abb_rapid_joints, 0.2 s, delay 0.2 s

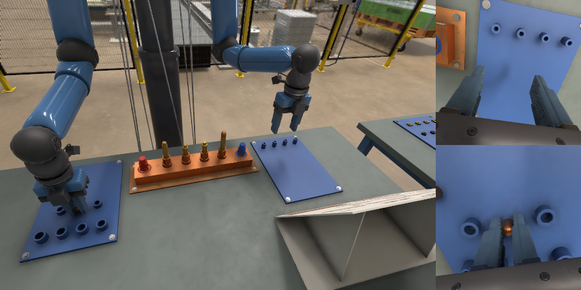R joints 7 13 71 0 -84 -7, 507 -267 15, 0 0 -100, -1 100 0, 16. L joints 25 1 106 0 -107 -24, 408 367 124, 1 0 -100, -1 100 0, 60. Torso joints 845. Base. Camera 912 -15 539, -72 22 -65, 25 97 5
T_ROB_R: MoveAbsJ [6.9,13.0,71.4,0.0,-84.4,-7.5], vmax, fine, tool0;
T_ROB_R: g_MoveTo 15.6;
T_ROB_L: MoveAbsJ [24.9,1.2,105.9,0.1,-106.8,-24.2], vmax, fine, tool0;
T_ROB_L: g_MoveTo 59.9;
Set_torso [845.0];
Set_base [0.0,0.0,0.0];

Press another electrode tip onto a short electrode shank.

T_ROB_R: MoveAbsJ [6.3,12.4,73.9,0.0,-86.2,-6.9], vmax, fine, tool0;
T_ROB_R: g_MoveTo 6.1;
